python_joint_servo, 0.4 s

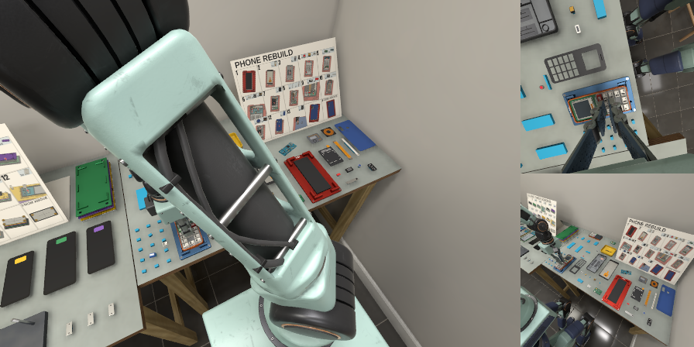R joints -52 24 -29 133 24 28 -86, 341 151 49, 0 0 -100, -100 1 0, 9. Torso joints 330. Base. Camera -13 101 660, 55 -28 -78, -45 -89 0
arm.servo_j([-0.915, 0.415, -0.512, 2.320, 0.426, 0.492, -1.500])
arm.gripper.move(0.009)
torso.move(0.330)
base.move(0.000, 0.000, 0.000)

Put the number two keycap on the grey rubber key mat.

arm.servo_j([-0.919, 0.415, -0.512, 2.319, 0.426, 0.492, -1.495])
arm.gripper.move(0.008)
